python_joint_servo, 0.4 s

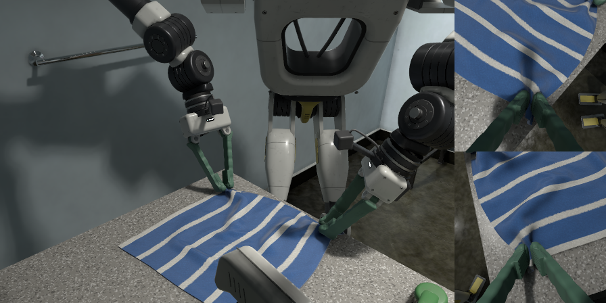R joints -47 127 41 127 -27 -25 112, 511 -266 928, 41 29 -87, 58 -81 0, 2. L joints 115 1 -114 57 -43 31 -122, 646 -68 928, -9 -50 -86, -98 18 0, 5. Torso joints 479. Camera 1212 -224 1365, -89 -4 -45, -5 100 0
right.servo_j([-0.819, 2.215, 0.719, 2.224, -0.477, -0.433, 1.947])
right.gripper.move(0.002)
left.servo_j([2.006, 0.015, -1.995, 0.989, -0.751, 0.540, -2.131])
left.gripper.move(0.005)
torso.move(0.479)

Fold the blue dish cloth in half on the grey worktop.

right.servo_j([-0.751, 2.210, 0.723, 2.265, -0.534, -0.413, 2.004])
right.gripper.move(0.005)
left.servo_j([2.044, 0.039, -1.973, 1.043, -0.774, 0.535, -2.109])
left.gripper.move(0.000)
